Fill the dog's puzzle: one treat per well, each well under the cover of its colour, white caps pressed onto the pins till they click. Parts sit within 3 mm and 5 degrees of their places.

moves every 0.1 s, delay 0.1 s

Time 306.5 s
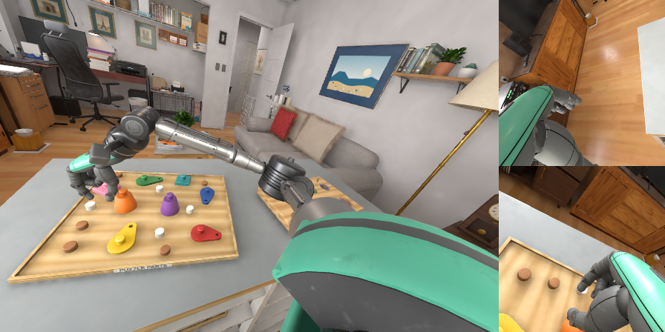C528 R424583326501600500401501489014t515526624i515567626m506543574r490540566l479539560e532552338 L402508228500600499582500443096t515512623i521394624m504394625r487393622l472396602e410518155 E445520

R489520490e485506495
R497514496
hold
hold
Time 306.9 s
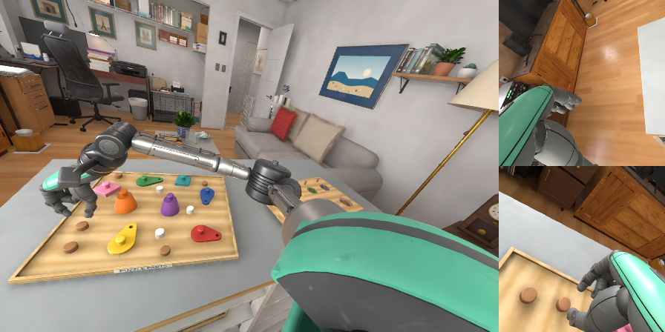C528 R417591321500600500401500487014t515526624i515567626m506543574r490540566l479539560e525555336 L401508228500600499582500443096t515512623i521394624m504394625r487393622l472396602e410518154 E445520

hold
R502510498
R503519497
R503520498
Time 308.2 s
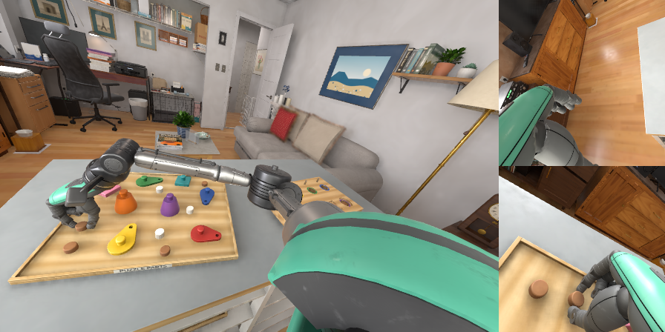C528 R418599320500600500401500488010t515529624i515564626m506543574r490540566l479539560e527558336 L401508228500600499582500443096t515512623i521394624m504394625r487393622l472396602e410518155 E445520

Rt500503499i500495498
Rt500507498i501492497m500500497r500500498l500500497
R501496499t501509497i501492497r500500497l501500497
R501487499t501510498i501492498m500500497
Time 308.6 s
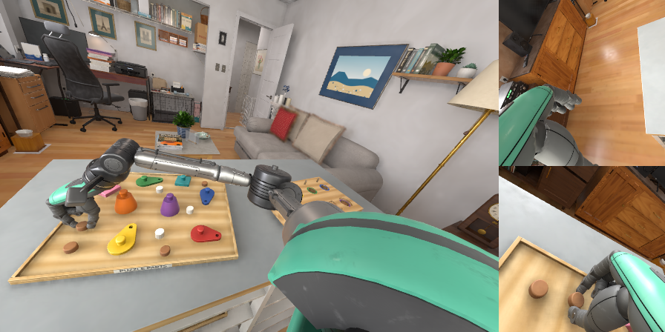C528 R418599320500600500401500488009t515529624i515562625m506544574r490541565l479539559e527558336 L401508228500600499582500443096t515512623i521394624m504394625r487393622l472396602e410518155 E445520

R510480501m500500497r500500497l501501497
R526479506500499500500m500500497r500500497
R543484510m500500497l500500498
R553489512500498500500m500500497r500500497l500500498
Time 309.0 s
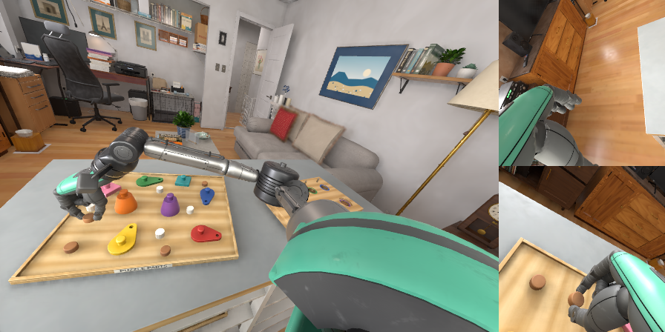C528 R425591322500600500401500487008t515530624i515562626m506544569r490540561l479540555e531556337 L401508228500600499582499443096t515512623i521394624m504394625r487393622l472396602e410518155 E445520

R557492514
R558494515500498500500m500500497r500501497l500501498
R558496514500498499500
R558497514499498499500m500500497l500501498
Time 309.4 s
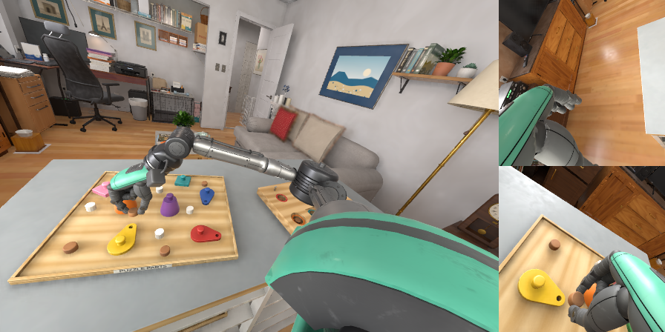C528 R447588328499600501401499485008t515530624i515562626m506544566r490541558l479541553e554551337 L401508228500600499582499443096t515512623i521394624m504394625r487393622l472396602e410518154 E445520

R558497514499498499500r499501499
R559498515500498499500
R559498515500498500500m500501499r499501499
R559499515500498500500e537476472
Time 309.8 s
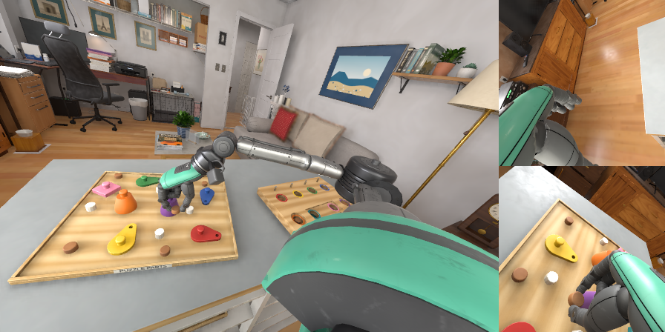C528 R471587334500600501402500482008t515530624i515562626m507544564r490542557l478541551e577539330 L401508228500600499582499443096t515512623i521394624m504394625r487393622l472396602e409518154 E445520

R559499514499498499500
R559499514499498499500
R559500515500498500500
R559500515500498500500
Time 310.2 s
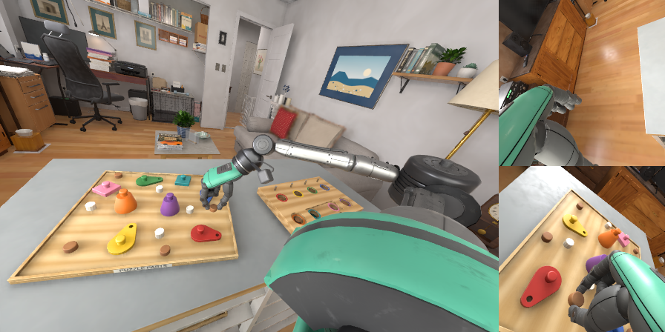C528 R495586340500600500402500480008t515530624i515562626m507545563r490542556l478541551e595528314 L401508228500600499582499443096t515512623i521394624m504394625r487393622l472396602e410518155 E445520

R560500514499498499500
R560500515499498499500
R559501515500498499500
R559502515500498499500
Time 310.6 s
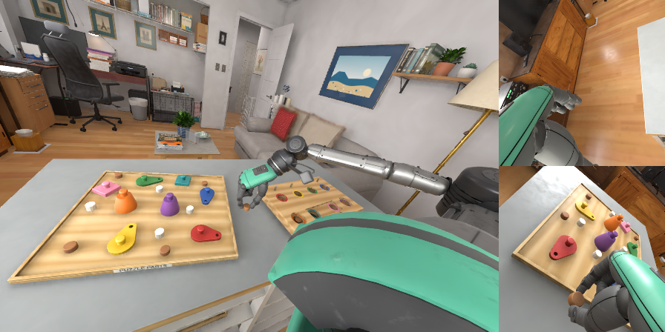C528 R519586346499600500403499477008t515530624i515562626m507545563r490542556l478541551e604524299 L401508228500600499582499443096t515512623i521394624m504394625r487393622l472396602e409518155 E445520

R559502514500498499500
R559502514500498499500
R559502514500498499500
R559502515500498500500
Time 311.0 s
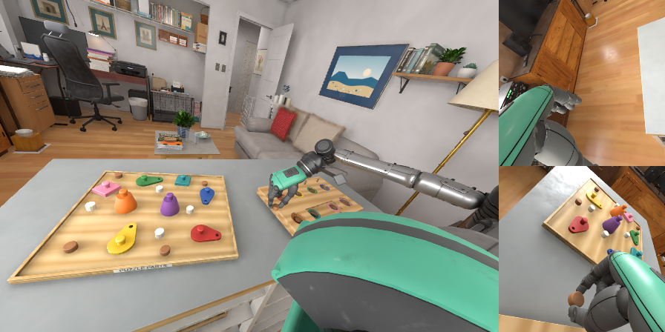C528 R540586352500600501403500475008t515530624i515562626m507545563r490542556l478541551e608524290 L401508228500600499582499443096t515512623i521394624m504394625r487393622l472396602e409518155 E445520

R559503515499498499500
R559504515499498499500
R555505513500498499500
R549506511
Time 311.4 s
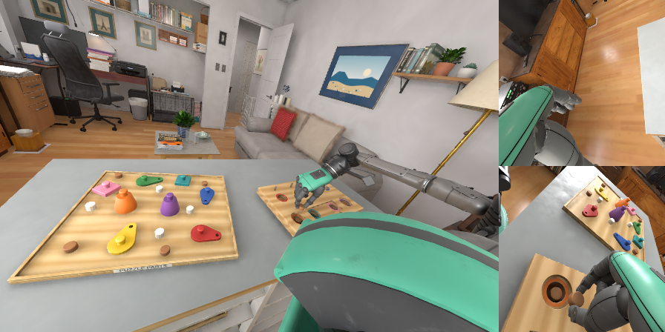C528 R566587359499600500404499472008t515530624i515562626m507545563r490542556l478541551e609526288 L401508228500600499582500443096t515512623i521394624m504394625r487393622l472396602e409518155 E445520

R538507509500499499500
R525508507
R514506504
R506503501
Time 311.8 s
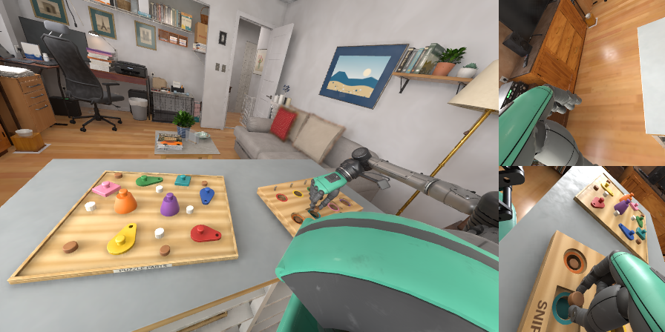C528 R580590362499600500404499470008t515530624i515562626m507545563r490542556l478541551e609528290 L401508228500600499582500443096t515512623i521394624m504394625r487393622l472396602e409518155 E445520

R502501500
hold
hold
R501506500
R502511500
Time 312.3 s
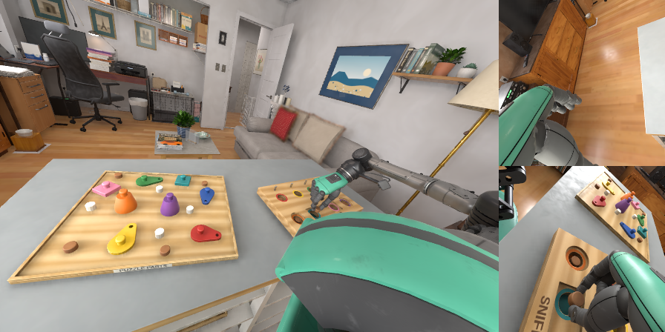C528 R581590363500600500404500470008t515530624i515562626m507545563r490542556l478541551e609528291 L401508228500600499582500443096t515512623i521394624m504394625r487393622l472396602e409518155 E445520

R502511500
R501508499
hold
hold
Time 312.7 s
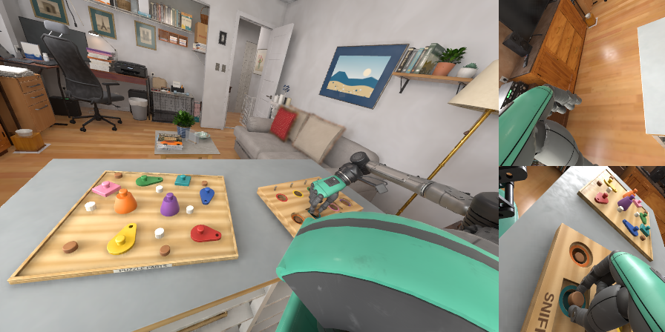C528 R581594363500600500404500470008t515530624i515562626m507545563r490542556l478541551e608529292 L401508228500600499582500443096t515512623i521394624m504394625r487393622l472396602e409518155 E445520

hold
R501501500t501504499i501496499
Rt500501500i500499500
Rt500499500i500501500
Rt500498500i500502500
Rt500498500i500502500
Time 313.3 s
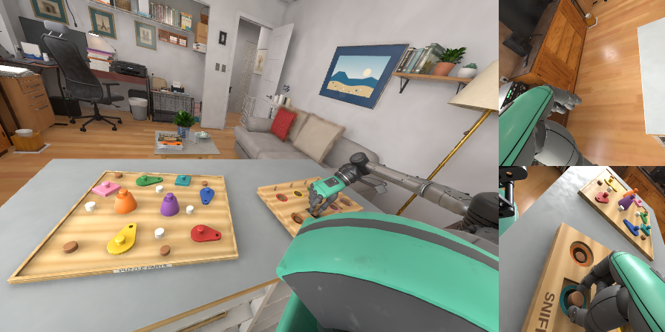C528 R581594363500600500404500470010t515529625i515563626m507545563r490542556l478541551e608530292 L401508228500600499582500443096t515512623i521394624m504394625r487393622l472396602e409518155 E445520

Rt500497500i500503500
Ri500504500m500500502r500499501l500499501
Rm500501504r501498503l501498503
hold
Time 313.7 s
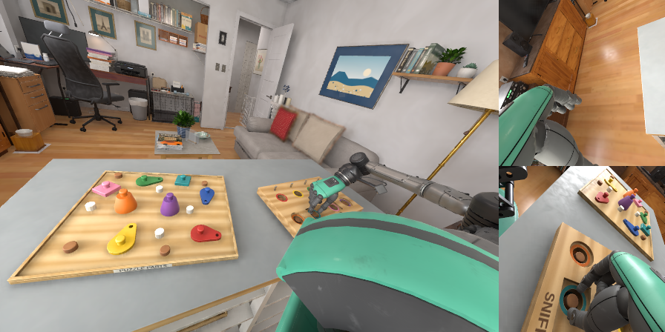C528 R581594363500600500404500470014t515526625i515566626m507545563r490542556l478541551e608530292 L401508228500600499582500443096t515512623i521394624m504394625r487393622l472396602e409518155 E445520

Ri499503500m500500502r500500502
R500495499m500499501r500500502l500500501
R500487498i499503500l500500501
R490483497m500498503r500500502l500500501
